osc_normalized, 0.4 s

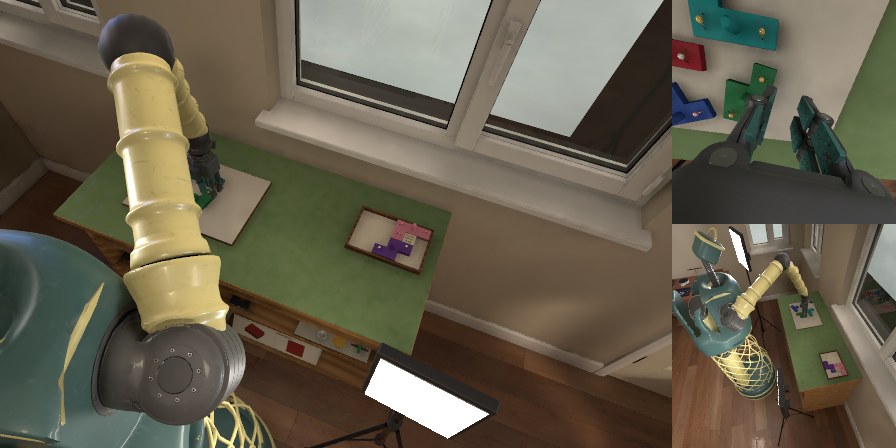R 750 42 107, 0 -1 -100, -37 -93 1, 31. Base. Camera -85 -411 1200, 57 3 -82, 13 -99 6

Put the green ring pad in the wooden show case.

[-0.002, 0.356, -0.092, 0.006, -0.002, -0.016, 0.46, 0.000, 0.000, 0.000]
